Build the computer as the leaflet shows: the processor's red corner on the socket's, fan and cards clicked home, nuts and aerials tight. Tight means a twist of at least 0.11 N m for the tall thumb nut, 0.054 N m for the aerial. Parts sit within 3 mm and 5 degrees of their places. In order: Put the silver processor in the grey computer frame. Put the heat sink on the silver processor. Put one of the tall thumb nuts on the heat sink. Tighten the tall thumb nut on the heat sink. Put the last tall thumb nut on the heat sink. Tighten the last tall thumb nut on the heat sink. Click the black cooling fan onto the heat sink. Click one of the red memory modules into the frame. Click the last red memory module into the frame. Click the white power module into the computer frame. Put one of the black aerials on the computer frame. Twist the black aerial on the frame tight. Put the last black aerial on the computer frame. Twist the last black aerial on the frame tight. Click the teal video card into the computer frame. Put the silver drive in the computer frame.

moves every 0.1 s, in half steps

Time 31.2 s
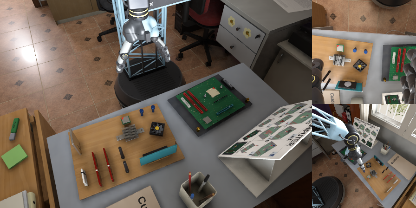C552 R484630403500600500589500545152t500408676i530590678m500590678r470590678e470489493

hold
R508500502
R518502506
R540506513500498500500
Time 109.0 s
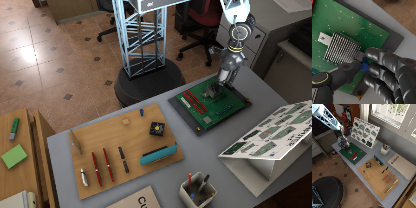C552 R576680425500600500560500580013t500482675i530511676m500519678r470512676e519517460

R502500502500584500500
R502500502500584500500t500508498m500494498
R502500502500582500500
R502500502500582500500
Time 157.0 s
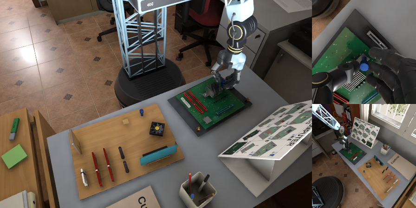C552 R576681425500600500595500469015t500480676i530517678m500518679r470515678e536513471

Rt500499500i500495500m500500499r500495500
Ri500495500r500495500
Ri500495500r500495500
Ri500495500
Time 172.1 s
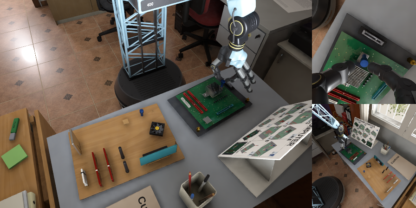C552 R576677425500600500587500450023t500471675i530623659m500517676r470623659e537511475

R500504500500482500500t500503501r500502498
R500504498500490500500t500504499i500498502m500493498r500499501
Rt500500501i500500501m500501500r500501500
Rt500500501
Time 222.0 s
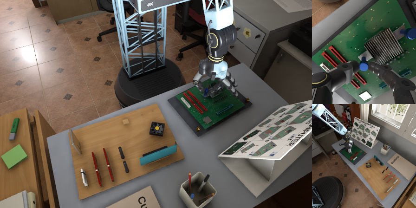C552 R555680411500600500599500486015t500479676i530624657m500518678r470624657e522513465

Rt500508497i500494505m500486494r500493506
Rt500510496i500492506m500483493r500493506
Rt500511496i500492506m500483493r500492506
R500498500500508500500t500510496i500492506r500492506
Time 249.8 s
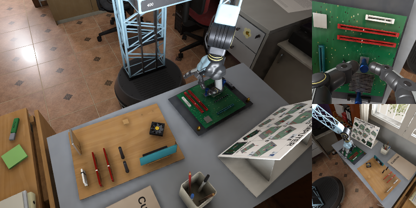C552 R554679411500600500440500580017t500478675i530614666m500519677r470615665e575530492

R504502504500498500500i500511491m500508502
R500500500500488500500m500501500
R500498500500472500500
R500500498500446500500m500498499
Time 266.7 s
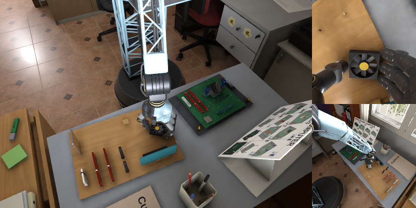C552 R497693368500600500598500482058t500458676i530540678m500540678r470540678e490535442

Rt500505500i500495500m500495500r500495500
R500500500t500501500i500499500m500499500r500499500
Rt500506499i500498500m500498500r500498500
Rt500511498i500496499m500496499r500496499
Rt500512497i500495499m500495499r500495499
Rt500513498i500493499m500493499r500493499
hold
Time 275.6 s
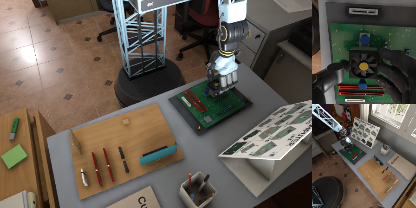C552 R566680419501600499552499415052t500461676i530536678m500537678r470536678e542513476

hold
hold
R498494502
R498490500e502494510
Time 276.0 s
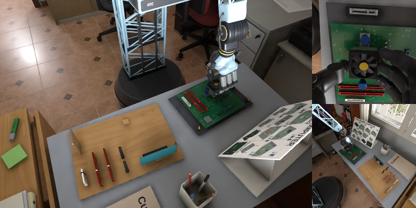C552 R566679419501600500552499415052t500461676i530536678m500537678r470536678e542512476

R500486500
R502488500
hold
hold
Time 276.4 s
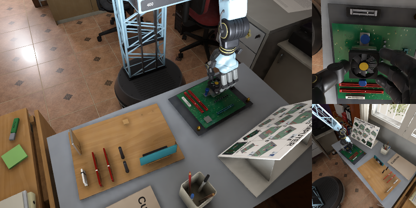C552 R566677419501600499552499415052t500461676i530536678m500537678r470536678e542511478

R498506500
R498510500
R500512500
R502512500
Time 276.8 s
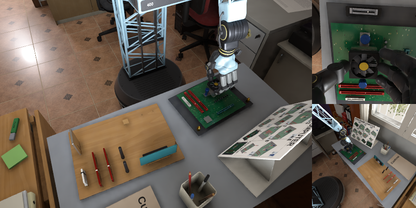C552 R566679419501600500552499415052t500461676i530536678m500537678r470536678e542512477

R500510500
R500510500
R500510500
R502510502
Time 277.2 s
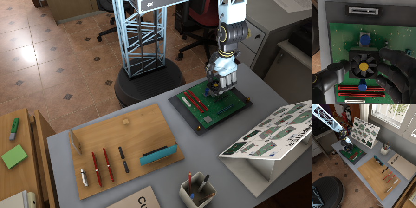C552 R566681419501600499552499415052t500461676i530536678m500536678r470536678e543513476

R502512502
R502514502
R502518502
R502522500
R502526500
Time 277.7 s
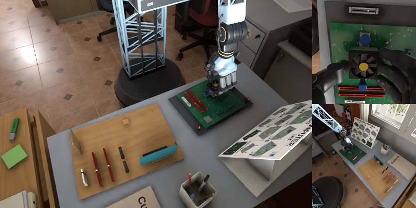C552 R566681419501600499552499415052t500461675i530536678m500536678r470536677e543514476

R502530502
R502530502
R502530502
R502530502
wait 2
R502522502
R502514502
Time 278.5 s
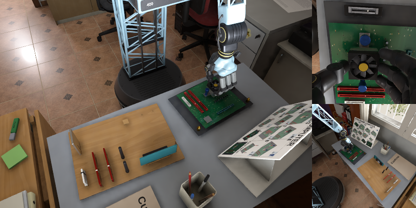C552 R566681419501600499552499415052t500461675i530536677m500536677r470535677e543514476

R502510502
R502504502
R500502502
hold
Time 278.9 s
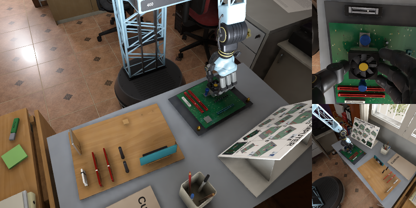C552 R566681419501600499552499415052t500461675i530536678m500536678r470536678e543514476

hold
R502502500t500520495i500490498m500490498r500490498
Rt500515497i500493499m500493499r500493499
Rt500512498i500495499m500495499r500495499
R502500502t500509499i500496500m500496500r500496500
Rt500508499i500497500m500497500r500497500
R502500502t500507499i500497500
R502498502t500506499r500497499
R502496502t500505499i500497499m500497499
R502494502
R502494500t500504499i500498499
R502494500m500497500r500497500
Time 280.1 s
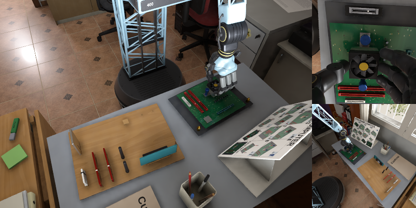C552 R566681419501600500552499415054t500460676i530537678m500537678r470537678e543513476

Ri500498500r500498500
Rm500498500
hold
Rt500503500
Rt500501500i500499500m500499500r500499500
Rt500499500i500501500m500501500r500501500
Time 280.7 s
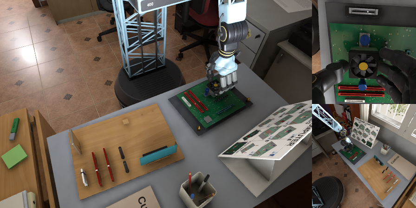C552 R566680419501600499552499415055t500459676i530537678m500537678r470537678e542513476

hold
Rt500499500i500502500m500501500r500501500
Rt500499500m500502500r500502500
Rt500497500i500504500m500504500r500504500
Rt500496500
Rt500497500i500503500m500504500r500504500
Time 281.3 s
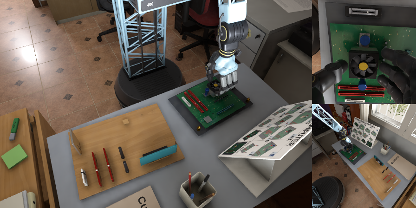C552 R567680419501600499552499415062t500456676i530541678m500541678r470541678e542513477

Rt500499500i500502500r500502500
Rm500501500
R500498500
R500496500
R500490500
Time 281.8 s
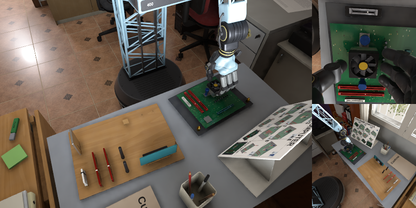C552 R567680419501600500552499415065t500455676i530543678m500543678r470543678e542513477

R500484502
R500472500
R500462498
R500452498
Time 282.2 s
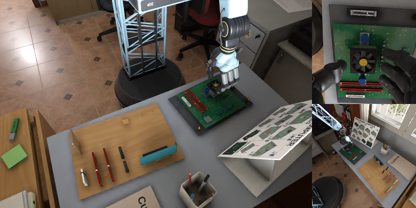C552 R567675419501600499552499415065t500455676i530543678m500543678r470543678e541510480

R498450502
R498466502
hold
hold
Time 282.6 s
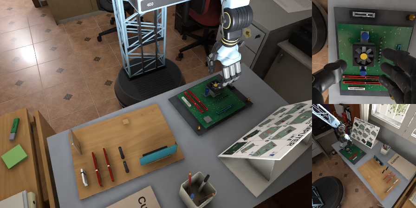C552 R566668419501600499552499415065t500455676i530543678m500543678r470543678e539506483

hold
Ri500501500r500501500
Rt500493502i500512502m500507501r500512502
Rt500478505i500535501m500522504r500535501
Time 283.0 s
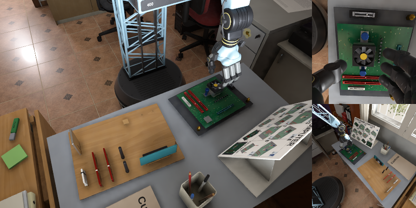C552 R567668419501600500552499415067t500453676i530546679m500544679r470546679e539506483

Rt500462502i500561490m500535502r500561490
Rt500461498i500563480m500534499r500563480
Rt500476497i500545479m500526496r500545479
Rt500488497i500522486r500522486
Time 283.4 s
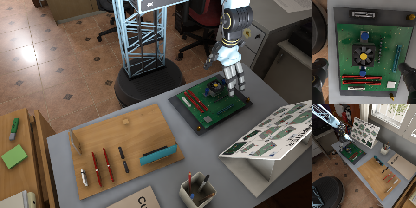C552 R567668419501600499552499415147t500413678i530616664m500584680r470616664e539506483

Rt500493497i500508493r500509493
Rt500496498
R498500498t500499499m500499500
R490498492t500502501m500496502
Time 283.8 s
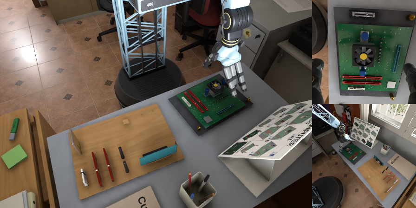C552 R567668419501600500552499415152t500408676i530620661m500590678r470624657e539506483

R478496483t500510504i500502498m500484505r500498502
R457492465500502500500t500501499i500505495m500499499r500500499
R441488451t500506502i500504496m500492502r500499501
R431484444500504500500t500496498i500506494m500508497r500502498
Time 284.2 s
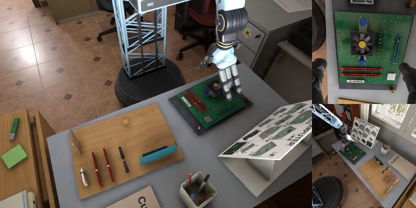C552 R559666413501600499552499414145t500414678i530618662m500582680r470621660e534506480

R427484442r500504496
R427482440500504500500m500506497
R425484438
R427484438500504502500r500503497
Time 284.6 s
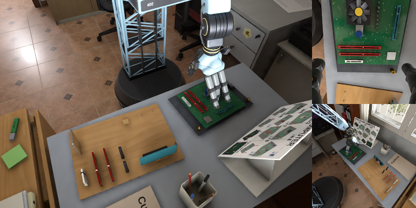C552 R544663401501600500550499413152t500411676i530619662m500587678r470621660e526506475

R427484440
R427488440500504500500e471512473
R423494440500504500500r500503497
R423498438500504500500
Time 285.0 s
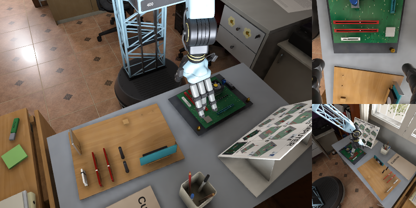C552 R528660388500600500547500412152t500410676i530619662m500587678r470621661e519509469

R423500438
R423500438500504500500r500503497
R423502440
R425502440498504500500r500503497
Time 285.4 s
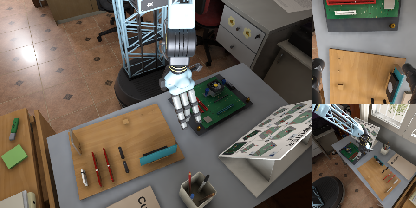C552 R514661377500600501546501411152t500410676i530619662m500587678r470619662e511514461

R423500440498504500500r500503497
R425500438r500503497
R425500438500504502500r500503497
R425500440
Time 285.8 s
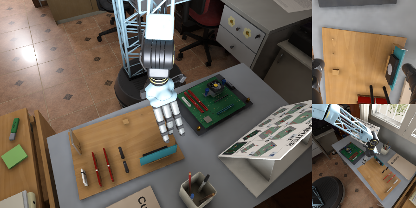C552 R497661363500600501543501410152t500410676i530619662m500587678r470616664e504520454

R425498440498504500500r500505496
R425498440498504500500
R427498440498504500500r500506495
R429498438r500505496
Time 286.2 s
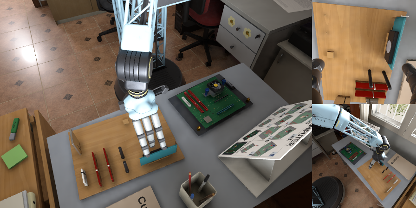C552 R481660351500600501541501409152t500410676i530619662m500587678r470620661e495528447

R427498438498504500500r500504496
R425498440
R427500442500504500500
R425506444
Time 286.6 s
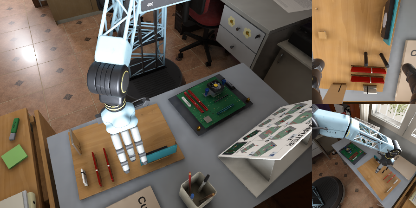C552 R468660340500600500539500408152t500410676i530619662m500587678r470624658e486539440

R425516446498504500500
R433532452
R447546459498502500500
R465566471
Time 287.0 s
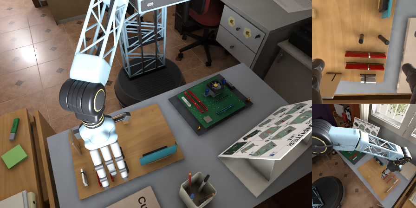C552 R454664330500600501537500407152t500410676i530619662m500587678r470624657e477554433

R482572482
R494560494e502540486
R500540498
R502520500
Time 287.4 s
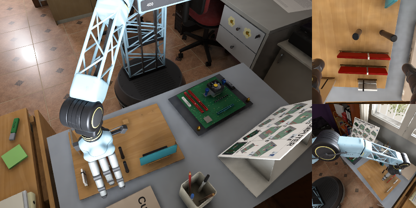C552 R450677327500600501537501407152t500410676i530619662m500587678r470624657e476564430

hold
hold
hold
R500506502t500502500m500498500
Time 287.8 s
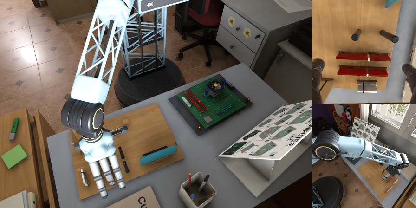C552 R450679327500600500537500407152t500410676i530619662m500587678r470624657e476564430

R500512502t500505500m500495500
R502524500
R502532500t500502501i500505495m500495502r500500501
R500538502t500510503i500503498m500483504r500495505
